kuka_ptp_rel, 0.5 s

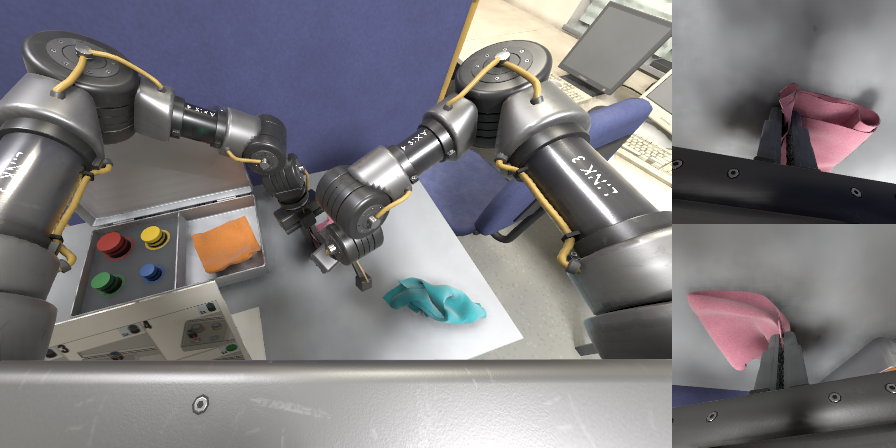R joints 94 -3 -113 123 -68 -34 167, 404 19 56, 34 23 -91, -70 70 -9, 3. L joints 96 12 -124 98 -45 11 32, 469 63 18, -15 -23 -96, 60 -80 9, 7. Torso joints 714. Base. Head 0 56. Camera 121 0 597, 56 0 -83, 0 -100 0

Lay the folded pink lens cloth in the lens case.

R: GRIP(1.2)
L: PTP_REL {A1 0.33, A2 -0.45, A3 0.38, A4 -0.60, A5 -0.32, A6 0.73, A7 0.11}
L: GRIP(2.1)
